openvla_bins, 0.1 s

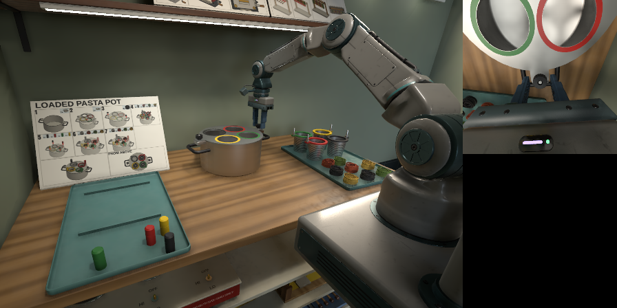R 119 -127 1044, -2 93 38, -58 -32 75, 38. Base. Camera 1308, 2 -92 -38

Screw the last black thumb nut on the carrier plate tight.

129 128 128 129 90 112 88 128 128 128
